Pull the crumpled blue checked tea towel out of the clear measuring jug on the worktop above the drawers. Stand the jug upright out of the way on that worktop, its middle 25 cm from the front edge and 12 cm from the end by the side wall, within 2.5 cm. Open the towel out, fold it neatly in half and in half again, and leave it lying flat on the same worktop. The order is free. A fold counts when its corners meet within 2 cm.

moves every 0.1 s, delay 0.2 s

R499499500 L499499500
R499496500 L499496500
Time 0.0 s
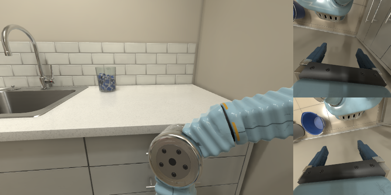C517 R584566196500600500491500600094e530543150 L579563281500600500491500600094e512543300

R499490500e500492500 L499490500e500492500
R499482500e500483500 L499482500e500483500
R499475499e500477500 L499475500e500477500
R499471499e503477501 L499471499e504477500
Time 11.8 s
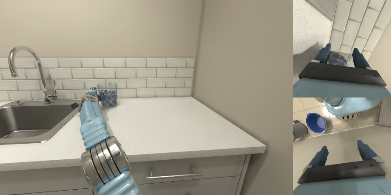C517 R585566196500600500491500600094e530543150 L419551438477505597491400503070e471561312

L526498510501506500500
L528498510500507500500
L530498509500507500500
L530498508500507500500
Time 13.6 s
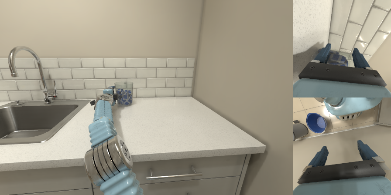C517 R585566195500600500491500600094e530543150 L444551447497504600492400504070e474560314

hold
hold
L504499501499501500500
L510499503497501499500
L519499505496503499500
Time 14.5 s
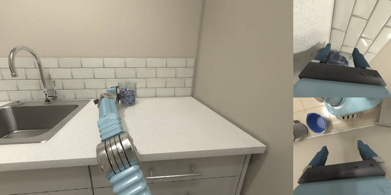C517 R585566195500600500491500600094e530543150 L452552450502509600492401509070e480559318

L536498504500507500500e509497502
L535498503500507500500
L536498502500507500500
L534498501500508500500
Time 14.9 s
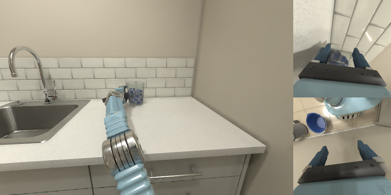C517 R585566195500600500491500600094e530543150 L466552452511510599493401511070e483558318

L531498501500507500500
L523498500500505500500
L516498499500504500500
L507498499
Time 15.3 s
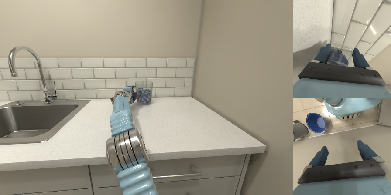C517 R585566195500600500491500600094e530543150 L479552453521511597494401512070e485557318

hold
hold
hold
L497498500500497500500
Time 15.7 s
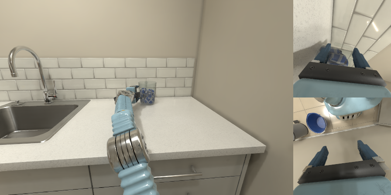C517 R585566195500600500491500600094e530543150 L482552453523511597494401512070e485557318

L494499501500493500500
L493499506500488500500
L496499510500485500500
L502498510500486500500
L508496505501490500500
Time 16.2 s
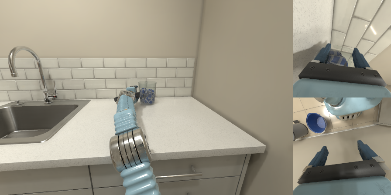C517 R585566195500600500491500600094e530543150 L480552455512511599493401512070e489556319

L515496498501494500500
L521497492
L525497489
L526498489
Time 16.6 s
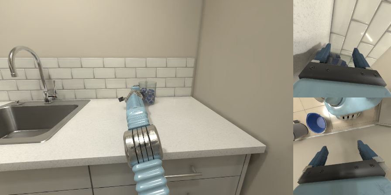C517 R585566195500600500491500600094e530543150 L484552456500510599492401510070e497553318

L526498489
L525499489
L520499491
L515499493
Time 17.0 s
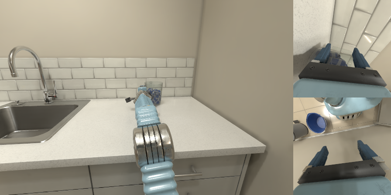C517 R585566195500600500491500600094e530543150 L494551452500510599491401510070e503549314

L508498496
hold
hold
hold
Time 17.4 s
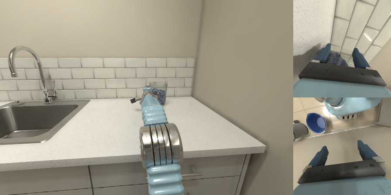C517 R585566195500600500491500600094e530543150 L500552450499510599492401510070e505548312

L499496501500504500500
L498497505500507500500e478507507
L498498510500512500500e467513513
L500500513500515500500
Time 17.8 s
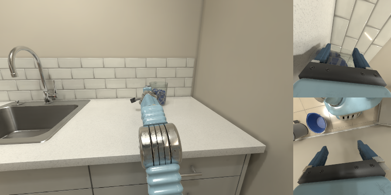C517 R585566196500600500491500600094e530543150 L500551451504510599492401511070e502549313

L507500510500514500500
L513499503500511500500
L520497493501506500500
L524497486
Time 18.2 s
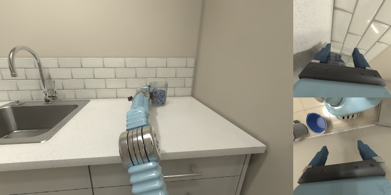C517 R585566195500600500491500600094e530543149 L502552455522511597495401512070e492555319

L527498482
L528498482
L527498483
L526498483
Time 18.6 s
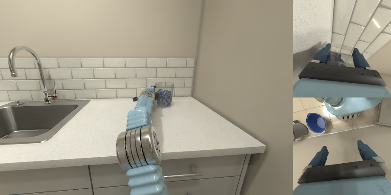C517 R585566195500600500491500600094e530543150 L513552449524510597495401512070e493551313

L522498486
L516498489
L508498494
hold
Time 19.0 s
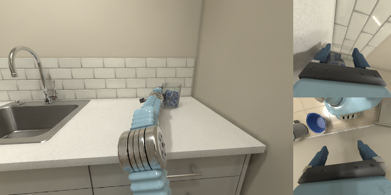C517 R585566195500600500491500600094e530543150 L521552444524510597495401512070e495548308

hold
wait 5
L498497501499503498460
L499498504498507496460
L500498507497510492460
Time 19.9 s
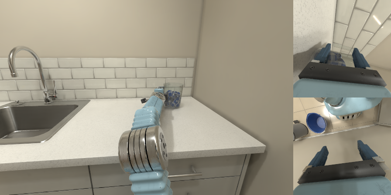C517 R585566196500600500491500600094e530543150 L522552444524510597495401512069e495548308

L502498507495512490460
L503498506494512487467e496510517
L505498504493511487500
L508498499494509488500
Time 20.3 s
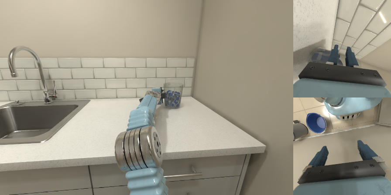C517 R585566196500600500491500600094e530543150 L523552447539512591485403519012e492552314

L512497492496506491500
L516497483498503495500
L520497476
L523499473
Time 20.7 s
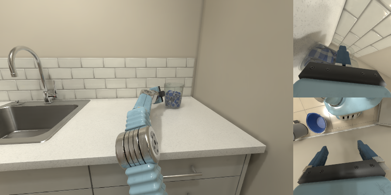C517 R585566195500600500491500600094e530543149 L527551446550512586474408528000e492553315

L523499474
L519499478500501500500
L514498484
L508498491
